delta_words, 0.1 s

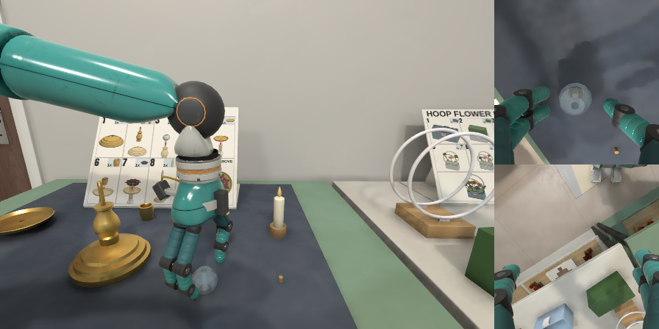R 422 -21 19, 0 100 0, -85 0 52, 126, tips 0 -75 146, 12 74 147, -12 74 147. L -65 247 301, 0 100 -1, 47 1 88, 61, tips 0 40 146, 12 -38 147, -12 -39 146. Base. Camera 291, 0 26 96, 100 0 0

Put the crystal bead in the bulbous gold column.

R right 0 L down 13 tipaway 0 close 6t500497500i500503500m500503500 B500500500
